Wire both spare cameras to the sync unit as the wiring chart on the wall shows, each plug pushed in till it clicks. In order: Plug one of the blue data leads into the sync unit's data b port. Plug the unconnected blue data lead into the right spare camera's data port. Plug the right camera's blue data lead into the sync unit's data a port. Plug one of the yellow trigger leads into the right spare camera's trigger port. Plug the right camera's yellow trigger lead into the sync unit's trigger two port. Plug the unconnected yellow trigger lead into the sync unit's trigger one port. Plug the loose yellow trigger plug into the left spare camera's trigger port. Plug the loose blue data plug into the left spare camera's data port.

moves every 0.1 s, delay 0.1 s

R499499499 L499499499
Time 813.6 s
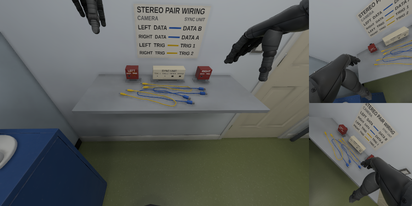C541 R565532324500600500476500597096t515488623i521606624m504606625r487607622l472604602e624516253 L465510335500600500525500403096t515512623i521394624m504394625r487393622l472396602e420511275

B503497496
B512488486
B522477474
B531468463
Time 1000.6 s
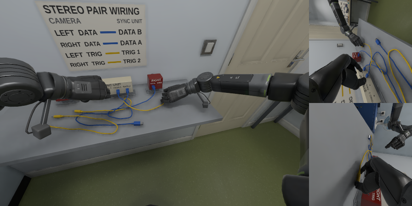C541 R517597369452563561421499438014t515527624i515568625m507543570r490541564l479539557e603537300 L450568331483571569403500476010t515471625i515436625m506456574r490460566l479460560e374547249

R498492498502515501500t501514496i502486496m500501499r500500498l500501499e510498491
R498491498501517501500t501518495i502483495m500500497l501500497e508494491
R497489497502518500500t501509498i501491498m500500497r500500497l501501497e503485492
R497489495501518500500t500496502i499504502m500500497r500500497l501501498
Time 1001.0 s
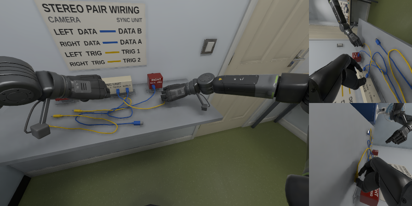C541 R517594369467562571409500458000t516541620i517554622m506543570r490541562l479540556e606533296 L450567331483571569403500476010t515471625i515436625m506456574r490460566l479460560e374547249

R496488494502516501500t499486504i498512504m500500502r500500502l500500502
R498489494501514501500m500501503r500501503l500500502
R499493496501509500500
R500496498m500500502r500500502l500500502
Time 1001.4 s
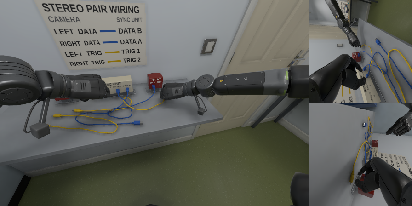C541 R517590367479560577403499475010t515529624i515565626m506544572r490541564l479540557e604524294 L450567331483571569403500476010t515471625i515436625m506456574r490460566l479460560e374547249

R500499499500501500500
hold
Rm500500501r500499501l500499501
hold
hold
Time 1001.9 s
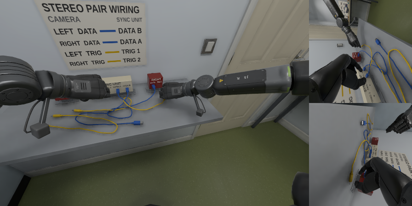C541 R517590367481560577403499477012t515527624i515566626m507544574r490540566l479539560e603523294 L450567331483571569403500476010t515471625i515436625m506456574r490460566l479460560e374547249

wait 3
Re503503500
hold
hold
Re503504500
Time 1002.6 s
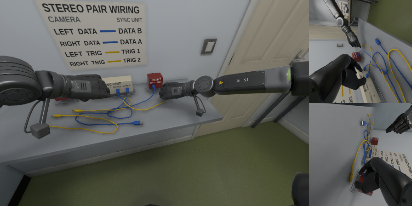C541 R517590367481560577403499477012t515527624i515566626m507544574r490540566l479539560e604524294 L450567331483571569403500476010t515471625i515436625m506456574r490460566l479460560e374547249

hold
Re503505500
Re504506500
Re505508500
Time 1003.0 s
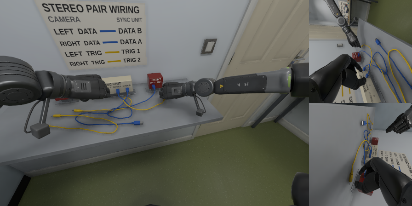C541 R517590367481560577403499477012t515527624i515566626m507544574r490540566l479539560e605526294 L450567331483571569403500476010t515471625i515436625m506456574r490460566l479460560e374547249

Re505512501
Re509518500
Re511524500
Re511526500
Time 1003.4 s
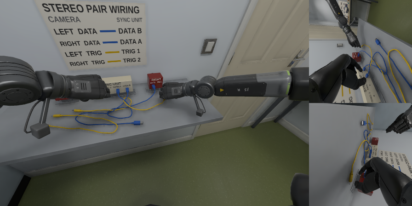C541 R517590367481560577403499477012t515527624i515566626m507544574r490540566l479539560e608532294 L450567331483571569403500476010t515471625i515436625m506456574r490460566l479460560e374547249

Re510527500
Re509527500
Re507526500 Le501501501
Re505525500
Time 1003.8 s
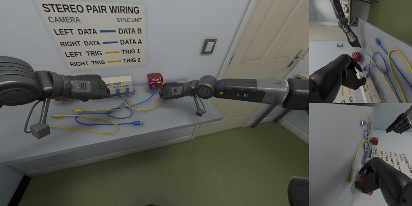C541 R517590367481561577403499477012t515527624i515566626m507544574r490540566l479539560e612543294 L450567331483571569403500476010t515471625i515436625m506456574r490460566l479460560e374547249

Re504525500
Re503524500
Re502523500
Re501523500
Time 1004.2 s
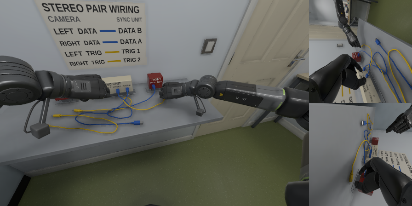C541 R517590367481561577403499477012t515527624i515566626m507544574r490540566l479539560e613552294 L450567331483571569403500476010t515471625i515436625m506456574r490460566l479460560e374547250

Re500524500
Re499523500
Rt500501500e498524500
R500500499500502500500
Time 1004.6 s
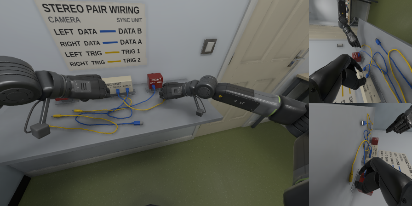C541 R517590367481561577403499477012t515528624i515566626m507544574r490540566l479539560e613561294 L450567331483571569403500476010t515471625i515436625m506456574r490460566l479460560e374547250

R499499498500504500500
R498499498501508500500
R497499497500513500500
R496499497500517500500
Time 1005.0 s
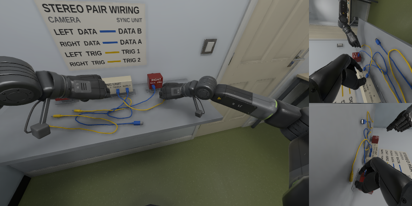C541 R517590367489561579401499487011t515528624i515566626m507544574r490540566l479539560e612563295 L450567331483571569403500476010t515471625i515436625m506456574r490460566l479460560e374548250

R496498498500518500500
R496499499500519500500
R496499499501519500500e483517512
R496499498501519500500e479522513
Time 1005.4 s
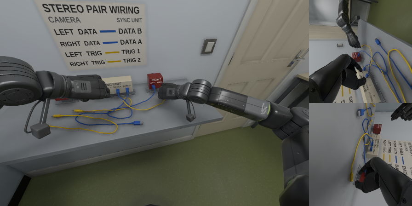C541 R516590367507561579400499509011t515528624i515566626m507544574r490540566l479539560e607567299 L450567331483571569403500476010t515471625i515436625m506456574r490460566l479460560e374548250

R497499499500518500500e478522513
R497498499500515500500
R498498500500511499500e481516509
R499498499501506499500
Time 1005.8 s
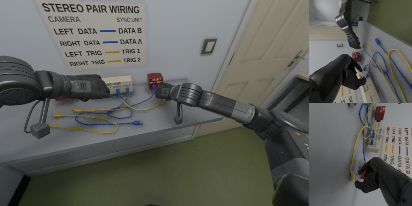C541 R516590367524561576405499531011t515528624i515566626m507544574r490540566l479539560e600574303 L450567331483571569403500476010t515471625i515436625m506456574r490460566l479460560e374547249

R500500499
R500499499500501500500
hold
hold
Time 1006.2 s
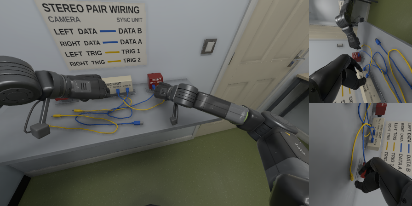C541 R516590367527561575406500534011t515528624i515566626m507544574r490540566l479539560e598576303 L450567331483571569403500476010t515471625i515436625m506456574r490460566l479460560e374547250

R501505500500501500500e499508498
R502512501e499514496
R502516502500502500500e498515496
R502514502e499512496
